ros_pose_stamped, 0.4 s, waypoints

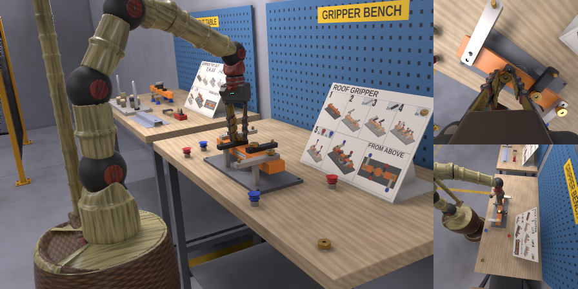R 530 153 122, 0 0 -100, 59 -81 0, 28. Base. Camera -117 -1114 521, 39 88 -29, 90 -43 -8
pose: {position: {x: 0.5303, y: 0.1532, z: 0.1216}, orientation: {x: 0.950, y: 0.312, z: 0.000, w: 0.001}}
gripper: {position: 0.0279}
base: {forward: 0.0000, left: 0.0000, turn_left: 0.000}

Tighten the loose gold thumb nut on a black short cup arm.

pose: {position: {x: 0.5297, y: 0.1557, z: 0.1209}, orientation: {x: 0.988, y: -0.156, z: 0.000, w: -0.002}}
gripper: {position: 0.0140}
